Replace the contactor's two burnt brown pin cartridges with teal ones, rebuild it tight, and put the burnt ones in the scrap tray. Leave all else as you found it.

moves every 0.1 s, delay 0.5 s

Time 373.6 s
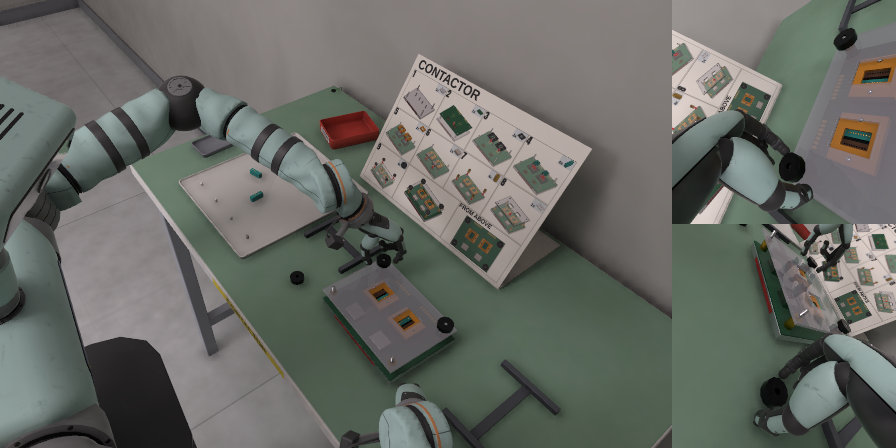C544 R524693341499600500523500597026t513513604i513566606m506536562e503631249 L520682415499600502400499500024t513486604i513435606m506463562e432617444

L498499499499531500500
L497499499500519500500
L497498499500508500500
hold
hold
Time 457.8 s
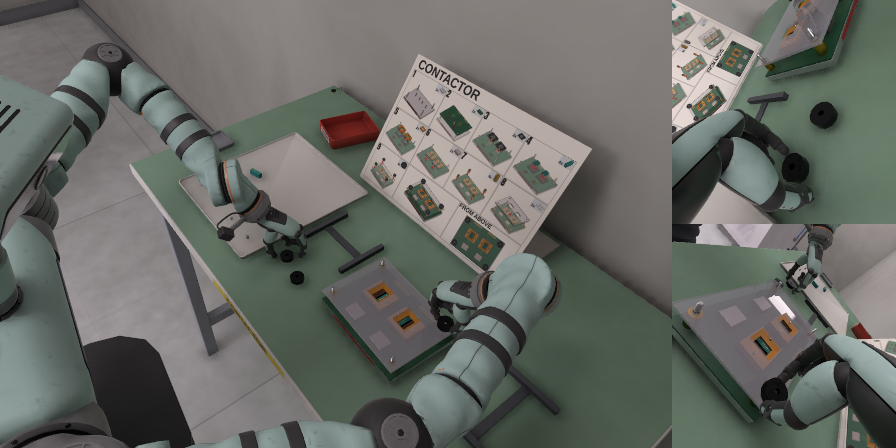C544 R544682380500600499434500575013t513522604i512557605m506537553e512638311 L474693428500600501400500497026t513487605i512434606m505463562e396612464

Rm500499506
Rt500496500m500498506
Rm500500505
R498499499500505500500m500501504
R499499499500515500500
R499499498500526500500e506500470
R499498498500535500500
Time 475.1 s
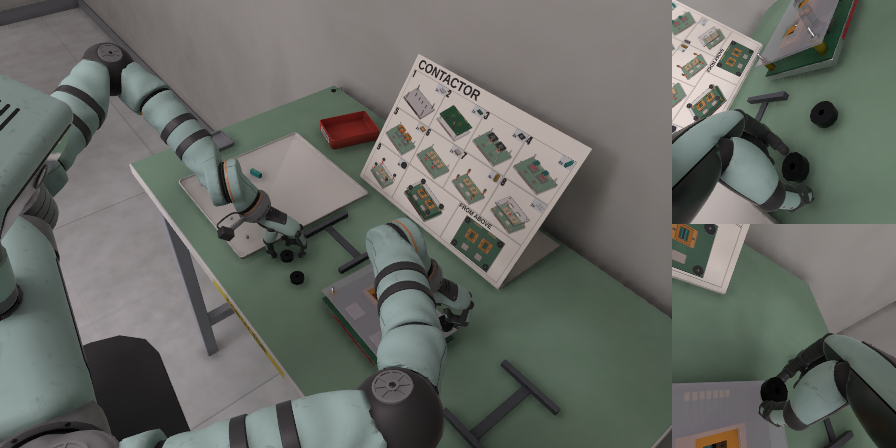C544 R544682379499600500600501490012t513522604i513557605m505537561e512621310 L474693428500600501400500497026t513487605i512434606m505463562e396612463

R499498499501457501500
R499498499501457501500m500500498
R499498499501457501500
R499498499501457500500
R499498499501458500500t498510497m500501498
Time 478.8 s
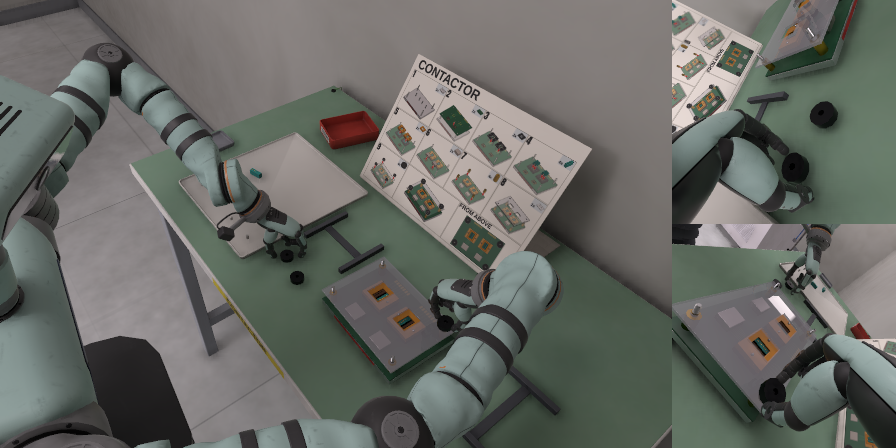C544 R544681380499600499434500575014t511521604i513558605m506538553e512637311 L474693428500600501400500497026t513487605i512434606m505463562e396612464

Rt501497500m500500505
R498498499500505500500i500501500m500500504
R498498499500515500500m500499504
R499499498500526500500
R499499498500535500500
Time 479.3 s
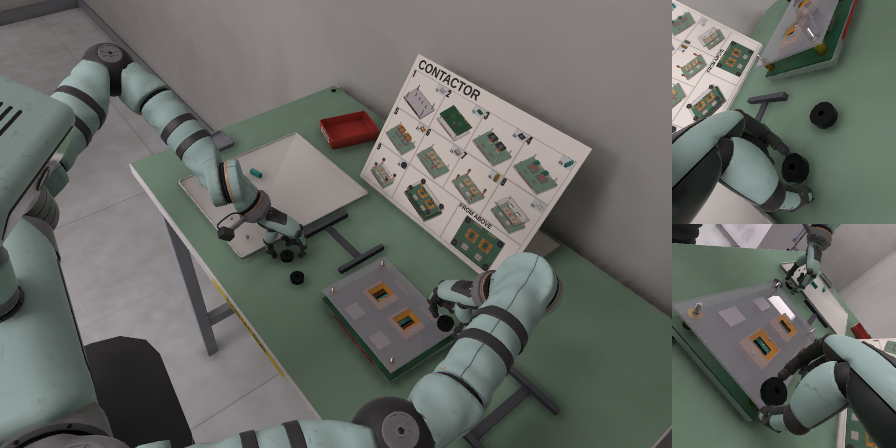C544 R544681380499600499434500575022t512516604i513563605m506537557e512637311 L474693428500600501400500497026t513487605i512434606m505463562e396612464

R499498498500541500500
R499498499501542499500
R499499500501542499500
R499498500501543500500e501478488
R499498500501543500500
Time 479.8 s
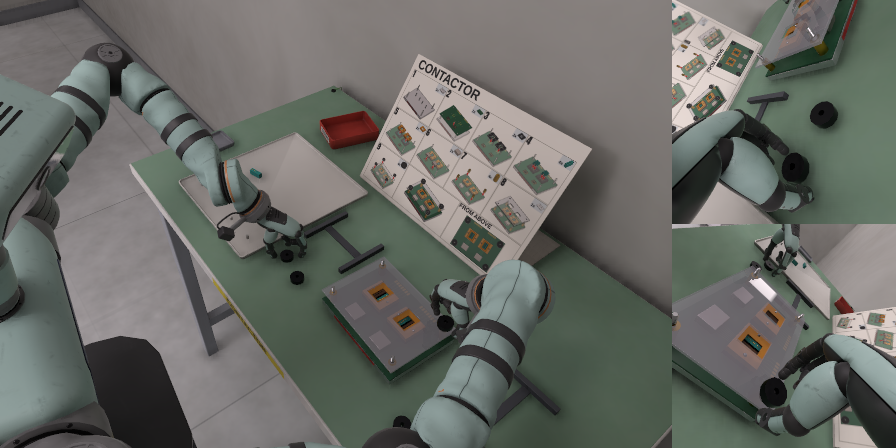C544 R544681380499600498458501591024t512514604i513565605m506536562e514638303 L474693428500600501400500497026t513487605i512434606m505463562e396612464

R498498500500542500500
R499498499500542500500
R499498499500543500500
R499499500500543500500
R499499500499543499500
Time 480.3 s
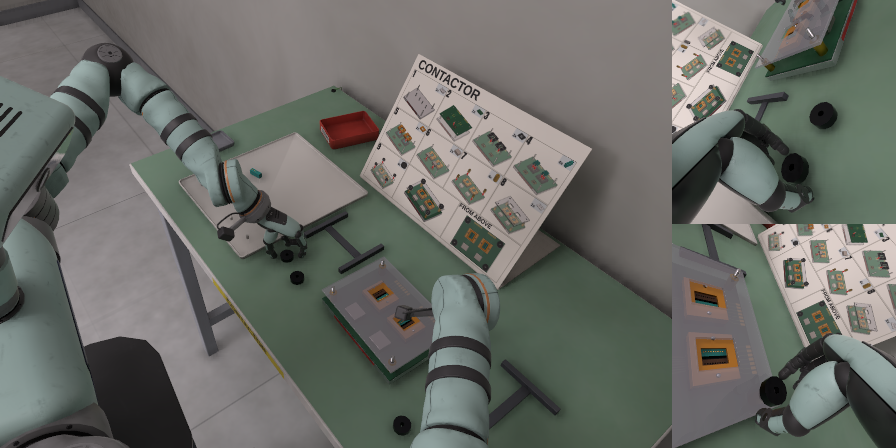C544 R544681379499600499545501589024t512514604i513565605m506536562e515628288 L474693428500600501400500497026t513487605i512434606m505463562e396613464

R499499500499543499500
R499498500499543500500
R499498499499538500500
R498498499499528500500
R498498499499517500500
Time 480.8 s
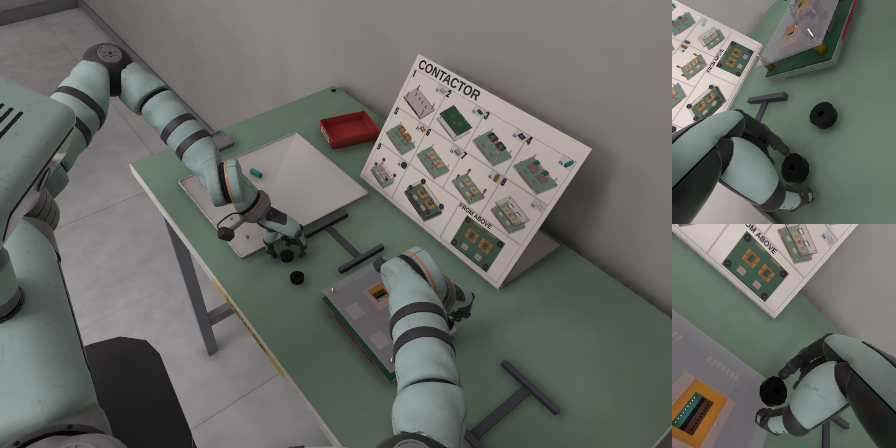C544 R544681379498600501593501537024t512514604i513565605m506536562e515624295 L474693428500600501400500497026t513487605i512434606m505463562e396613464

hold
hold
hold
Rt500505500i500495500
hold
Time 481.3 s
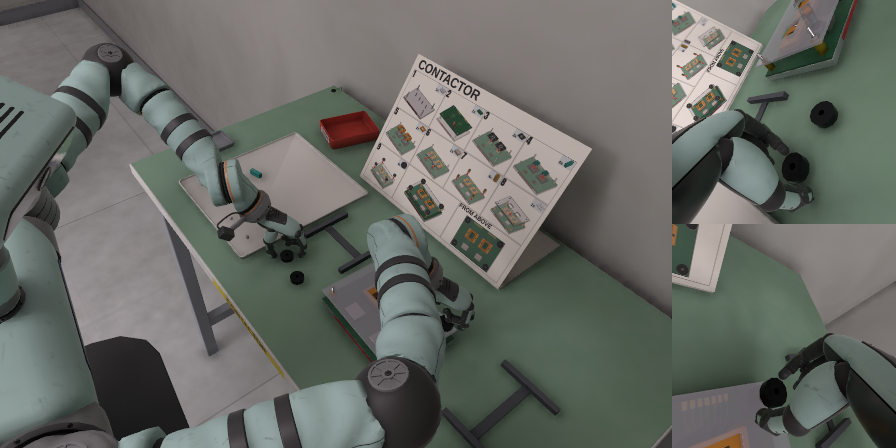C544 R544681379499600501595501470024t512514604i513565605m506536562e511620313 L474693428500600501400500497026t513487605i512434606m505463562e396613464

Ri500495500
Rt500503500i500495500
Rt500503500i500495500
Rt500503500i500495500
Rt500503501i500501500
Rt500503500i500495499
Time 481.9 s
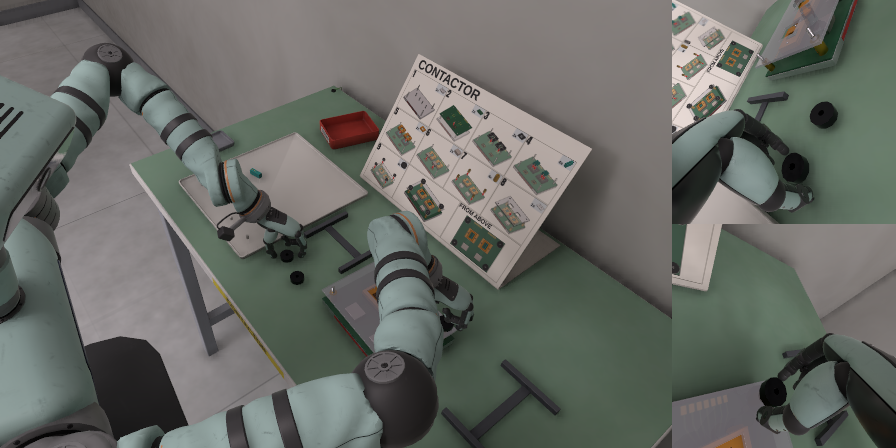C544 R544681379499600500595501469019t513517604i513561605m506536562e511620314 L474693428500600501400500497026t513487605i512434606m505463562e396613464

Rt501508498i502489497m500500498
Rt501512497i502485496m500500497
R499499499500495500500
R499499499500486500500t501513497i502485496m500500497
R499498500501475500500t501511498i502488497m500500497
R499499499501465500500t500509498i501489497e507507470
R499499499500459500500t500510497i501488496m500500497
R499499499500457500500t500509498i502489497
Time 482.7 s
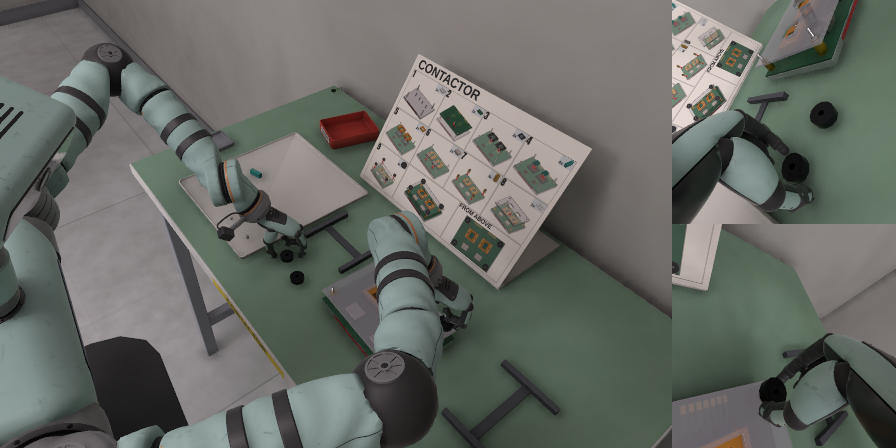C544 R544681379499600500595501469013t513521604i513556605m506536561e511620314 L474693428500600501400500497026t513487605i512434606m505463562e396613464

R499499498501457500500t499510498i502487497m500500497
R499499499501457501500t499511497i502486496
R499499499501457501500i502485496m500501498
R499499499501458501500
R499499499501458500500t500511497
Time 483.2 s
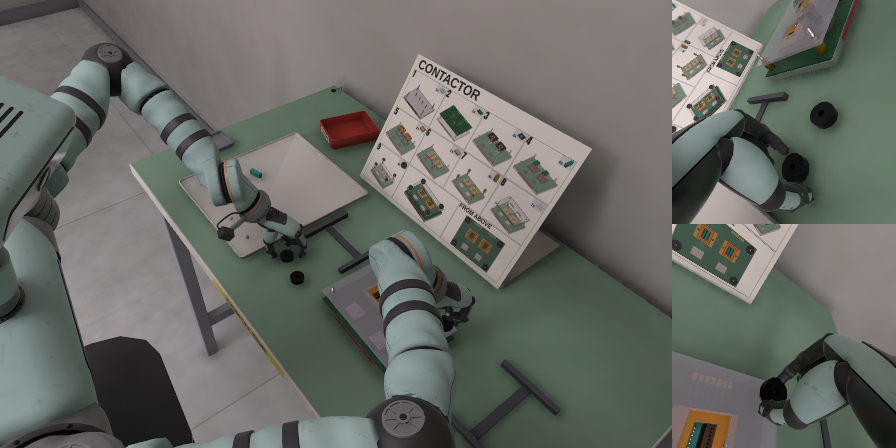C544 R544681379499600499598501521012t514522604i512556605m506536557e514622301 L474693428500600501400500497026t513487605i512434606m505463562e396612464

R499499498501458500500
R499499498500457501500
R499499499500457501500
R499499499501457501500
R499499499500457501500
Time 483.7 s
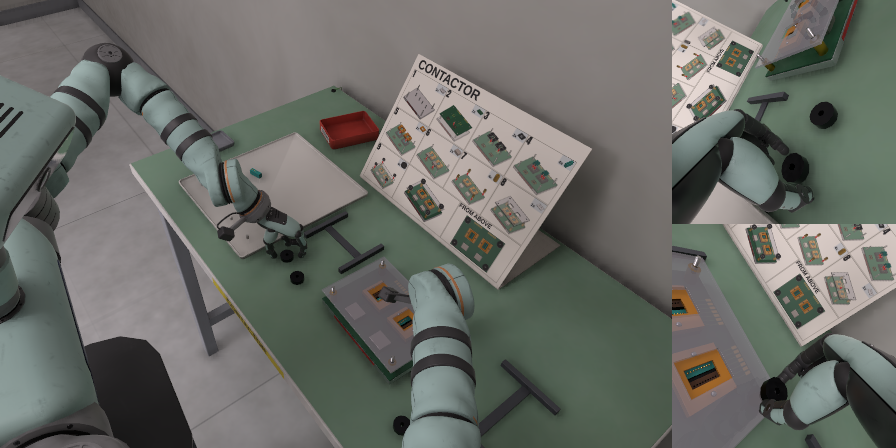C544 R544681379499600499544501590012t513522604i512556605m506537553e515630288 L474693428500600501400500497026t513487605i512434606m505463562e396613464

R499498499500463500500
R499498499500473500500
R498498498500484500500
R498499498500493500500
Rt500509498i502487497
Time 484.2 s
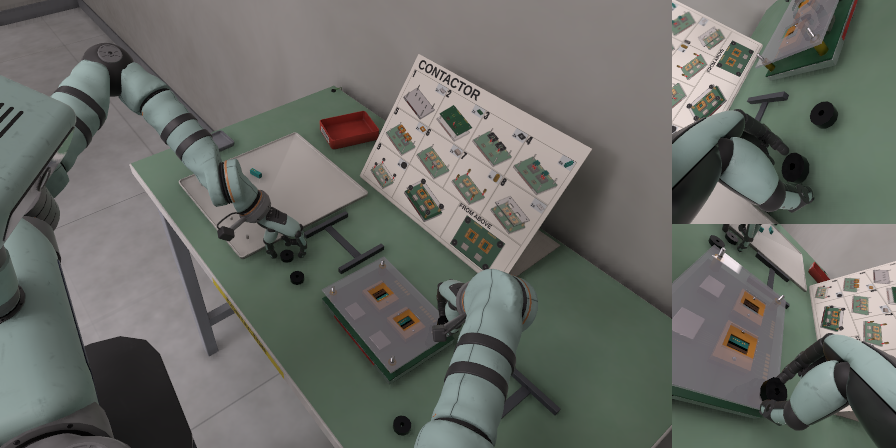C544 R544681380499600499464500593012t513522604i513556606m506537553e514638301 L474693428500600501400500497026t513487605i512434606m505463562e396612464

Rt499505499i501492498
Rt499504499i501493498
R499498498t500504499m500500501
R499497498
hold
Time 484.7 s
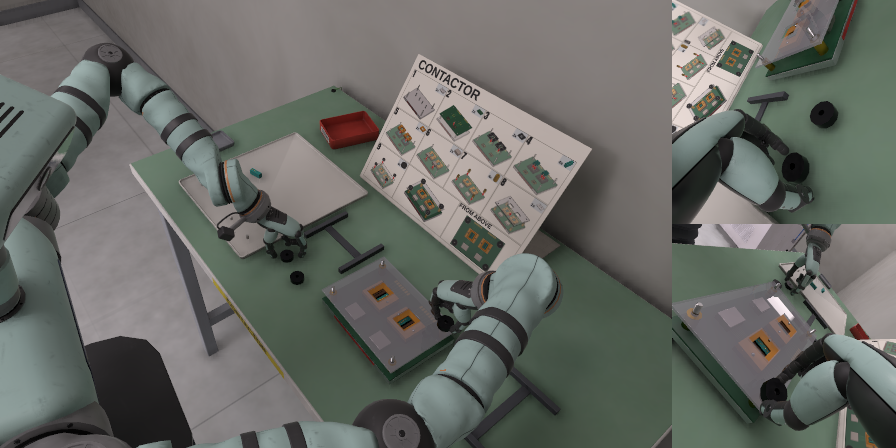C544 R544681380499600500433499574012t513522604i513556606m506537553e512638311 L474693428500600501400500497026t513487605i512434606m505463562e396612464

R499496498
R499495499m500500501
R499495499t500506499i501491498
R499495499t500505499i501493498
R499495499
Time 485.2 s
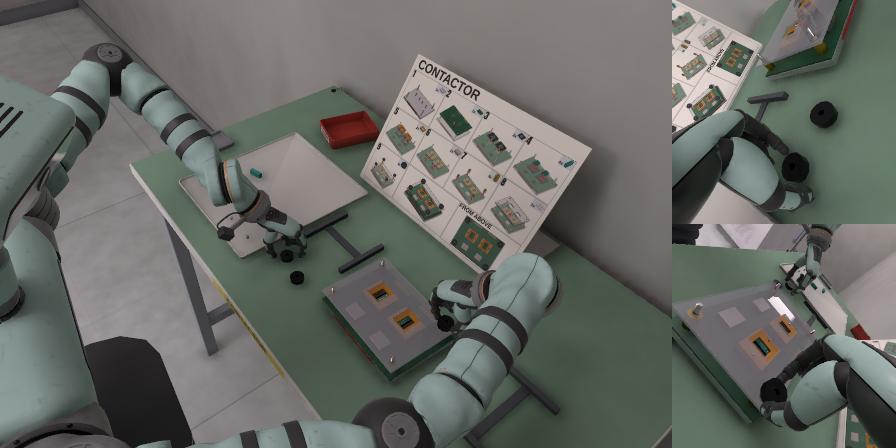C544 R544681380499600500433500575013t512521604i513556605m506537554e512638311 L474693428500600501400500497026t513487605i512434606m505463562e396613464

R499496499
R498496499i501494499e498503506
Re498504505
R498498498
hold
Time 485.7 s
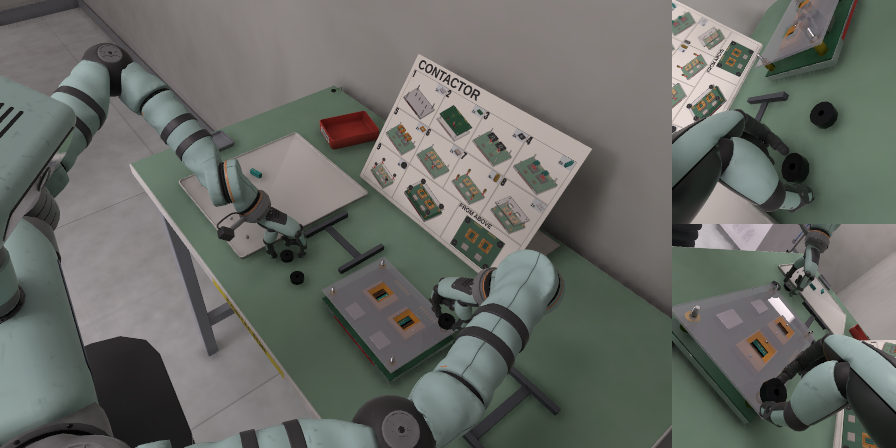C544 R544679380499600500433500575013t512521604i513556605m506537555e512637311 L474693428500600501400500497026t513487605i512434606m505463562e396612464

R498497499
hold
hold
hold
hold
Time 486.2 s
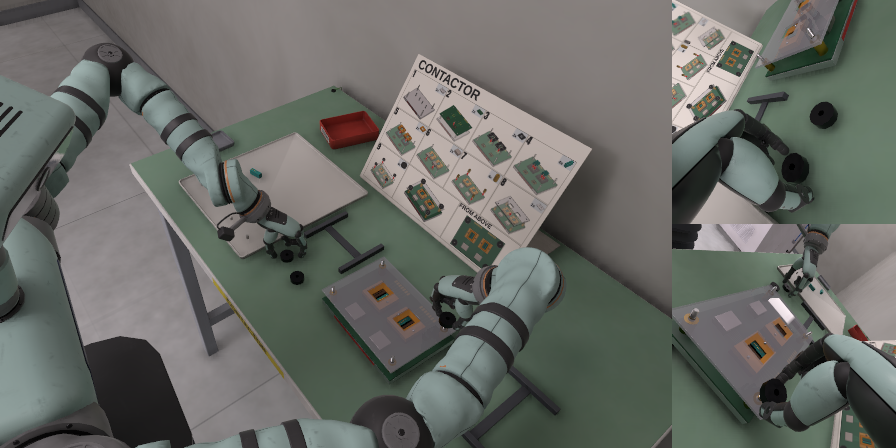C544 R544678380499600500433500575013t512521604i513556605m506537555e512638311 L474693428500600501400500497026t513487605i512434606m505463562e396612464

R499494497500503499500
R499490494500507500500
R497492483500510500500
R496497472500512500500
R495499466500514500500t502507498i501493498
R494501463500515501500t502509498i501491498m500500499
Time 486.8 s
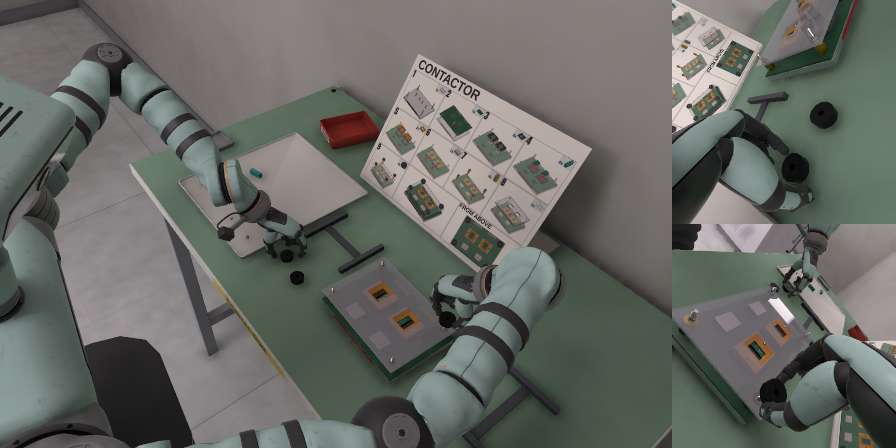C544 R544677380500600500435500576013t512521604i513556605m506537555e512637310 L474693428500600501400500497026t513487605i512434606m505463562e396612464

R493502462500515501500t501510498i501490497
R493501463500515501500t500511498i501489497m500500498
R493501463500514501500t501512497i502488496
R493502463500514501500t500513496i502487496
R492503465500516501500
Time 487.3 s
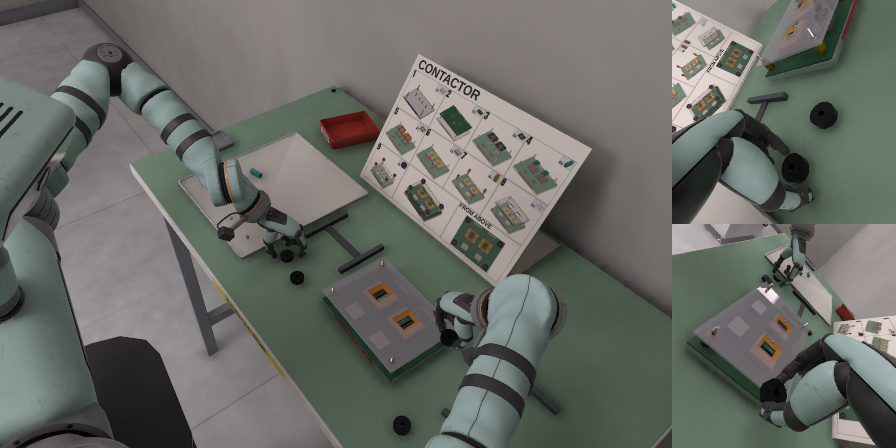C544 R543676367500600499452501588013t513521604i513555605m506537555e515638292 L474693428500600501400500497026t513487605i512434606m505463562e396612464

R490505468500516500500m500501500
R488506470500516500500t501513497
R487506471500516501500
R488508473500516501500
R490512477499515500500
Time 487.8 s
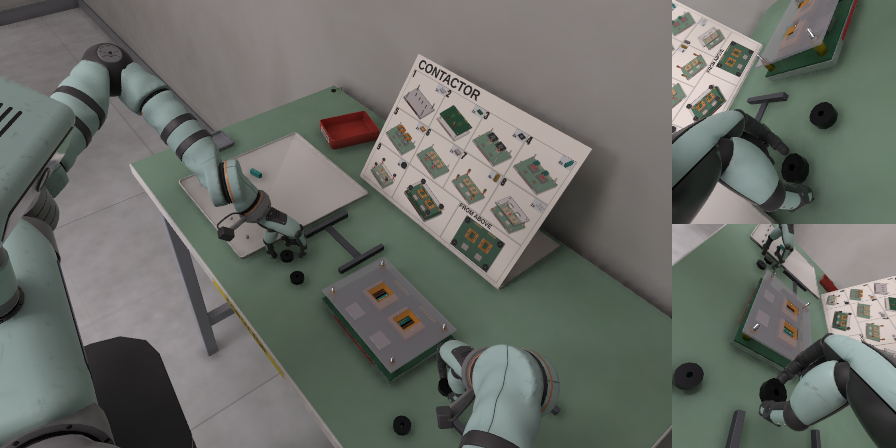C544 R539678347500600500479500598012t513521604i513555605m506537553e510637265 L474693428500600501400500497026t513487605i512434606m505463562e396612464

R494518486499512500500
R497521495500508501500
R498517499500505501500t501511497i502490497
R499511500500503500500t500507499i501494499
Rt500505499i501495499
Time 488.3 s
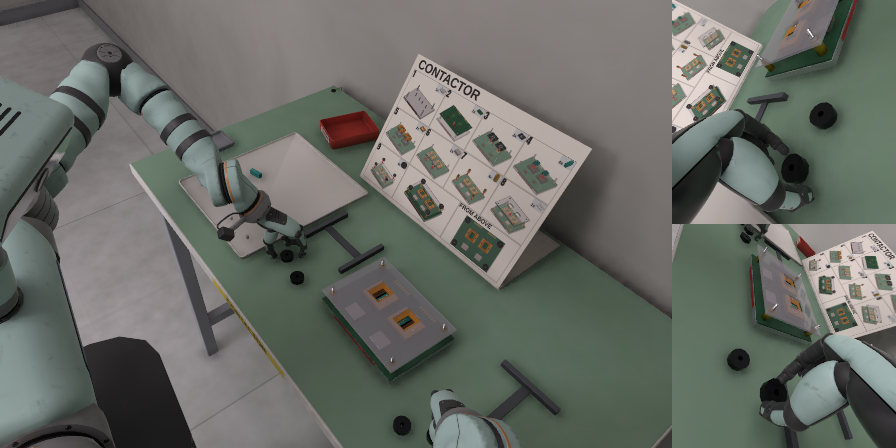C544 R534682331500600500511500599013t513521604i513555605m506538553e500630245 L474693428500600501400500497026t513487605i512434606m505463562e396612464

Rm500499501
hold
R499499500m500499502
hold
hold
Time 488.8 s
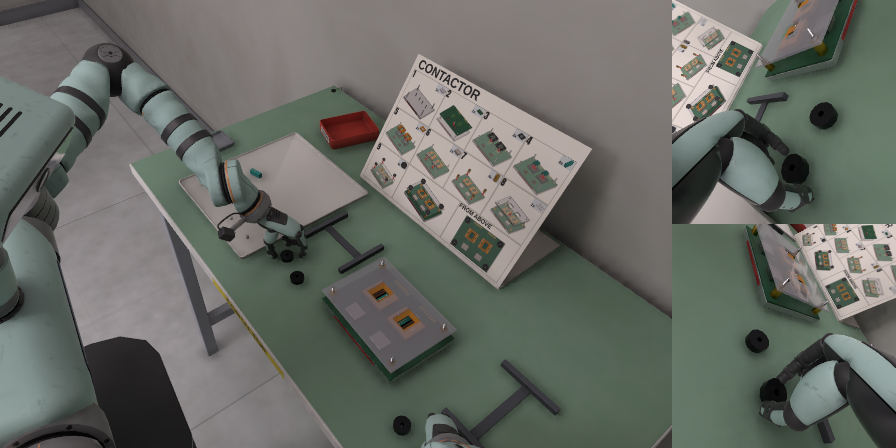C544 R533692329499600500523500597013t513521604i513556605m506538553e497631242 L474693428500600501400500497026t513487605i512434606m505463562e396613464

R499500500
R499501500
R499501500
R499501500
R499501500
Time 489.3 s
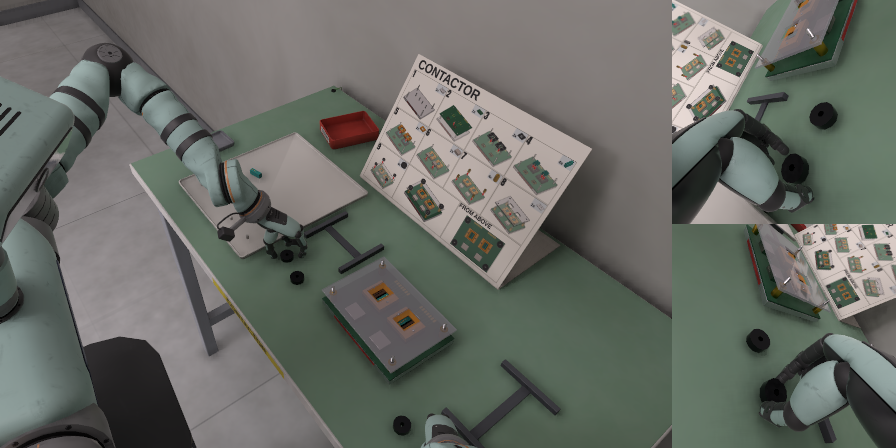C544 R533692329499600500523501597013t513521604i513556605m506537555e497631242 L474693428500600501400500497026t513487605i512434606m505463562e396612464

R499501500
Rt500506499
R499498500t501509498i501492498m500501499
hold
Ri501491498
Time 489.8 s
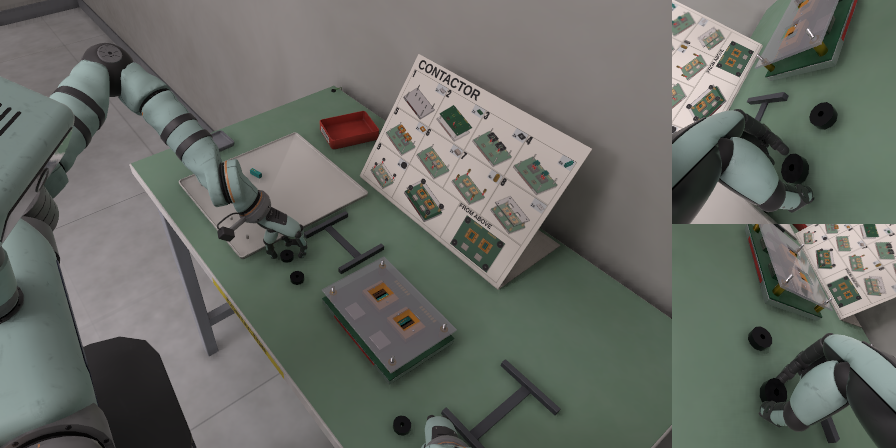C544 R533693329499600500523501597013t513521604i513556605m506537555e497632242 L474693428500600501400500497026t513487605i512434606m505463562e396612464

Rm500500499
hold
hold
Rt500505499i500495499
Rt500501500i500499500
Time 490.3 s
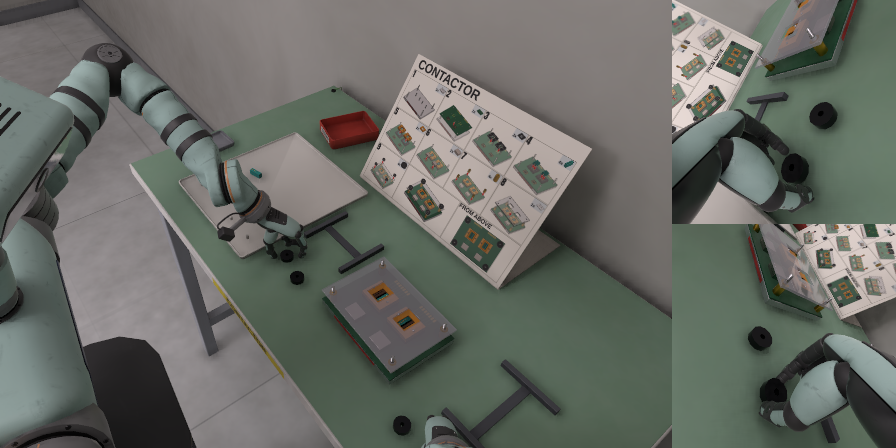C544 R533693329499600500523501597013t513521604i513555605m506538554e497632242 L474693428500600501400500497026t513487605i512434606m505463562e396613464

Rt500499500i500501500
Rt500498500i500501500
Rt500498500i500502500
Rt500498500i500503500
Rt500493500i500509500m500499503
Rt500495500m500499506
Ri500505500m500499506
Rm500500505
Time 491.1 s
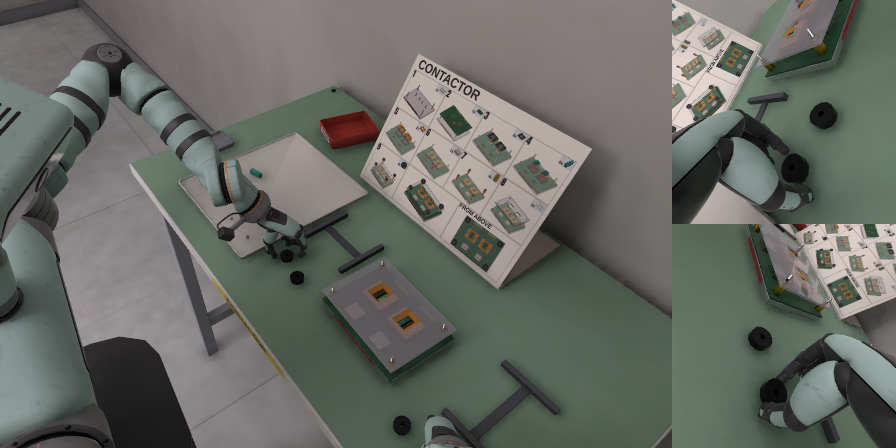C544 R533693329499600500523501597016t513519604i513557606m506538553e497632242 L474693428500600501400500497026t513487605i512434606m505463562e396613464

Rm499500504
hold
hold
Rm500500501
hold
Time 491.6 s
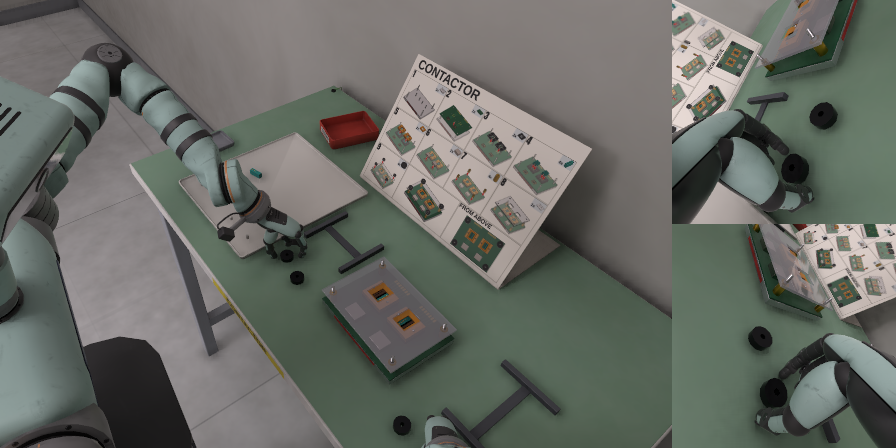C544 R533693329499600500523501597025t512514604i513565606m506536559e497632242 L474693428500600501400500497026t513487605i512434606m505463562e396612464

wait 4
R498498501
hold
hold
R499491499500499500500 L499496500
R498482499500497500500 L499493500
R498473500500495500500 L499490500
R499468504500493500500 L498488500
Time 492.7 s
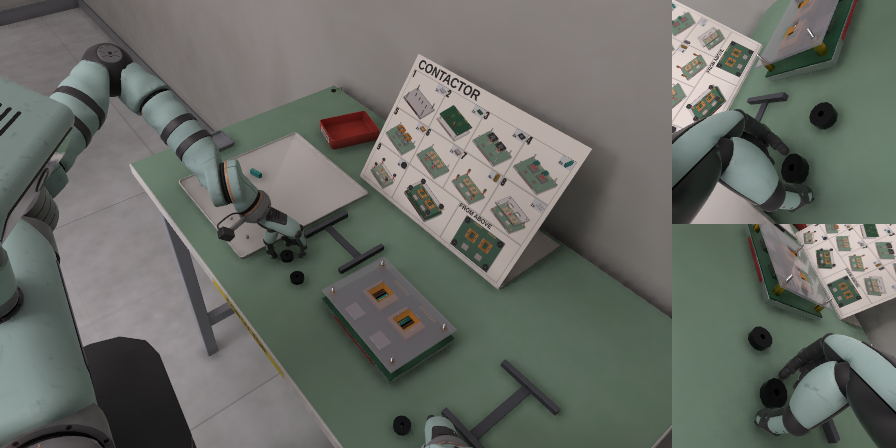C544 R533693329499600500523501597025t513513604i513565606m505536562e497632242 L474693428500600501400500497026t513487605i512434606m505463562e396612464

R497472515500490500500 L498486500
R495480527500487500500 L499486500
R495485536500485500500 L499486500
R495488540500484500500 L499486500
R494489540500484499500 L500486499
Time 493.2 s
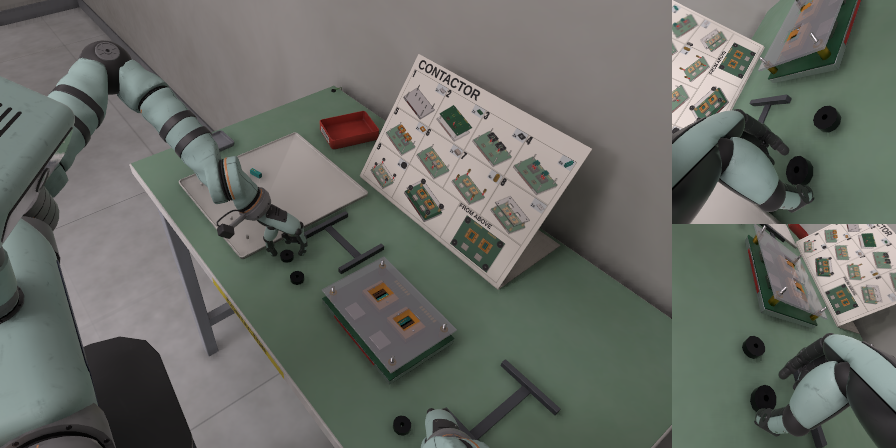C544 R532684329499600500517500599025t513513604i513565606m505536562e497628242 L474690428500600501400500497026t513487605i512434606m505463562e395610463

R493490539500484499500 L500486498500499500500
R493491539501485500500 L501487496500498500500
R493493539501486500500 L502488494500498500500
R493497539500487499500 L504489493500498500500
R492499539500488499500 L505490492500497500500
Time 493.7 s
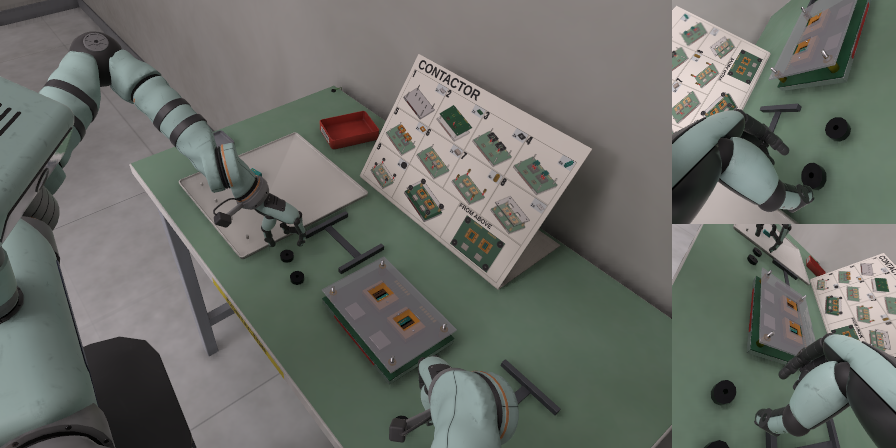C544 R531676344499600499493501600025t513513604i513565606m505536562e506633255 L474684428500600501400500497026t513487605i512434606m505463562e393607463

R491500540501488500500 L505490492
R490501540501489500500 L505490492500498500500
R491501536501490499500 L504491493500497500500
R493501529501491499500 L503492494
R495501520500494499500 L502493495500499499500
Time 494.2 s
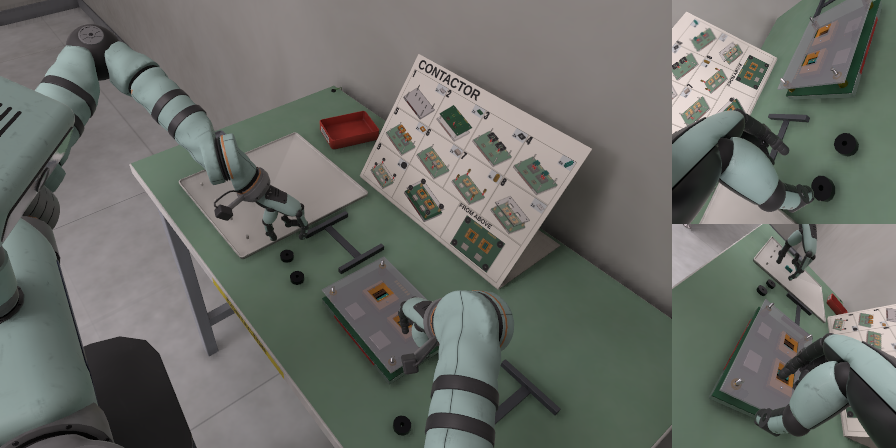C544 R527673367499600499465501594025t513513604i513565606m505536562e514638278 L475677426500600501400500494026t513487605i512434606m505463562e394603461

R496500513500497499500 L501495497500499499500
R498499506501498500500 L500497498500499500500
hold
hold
hold
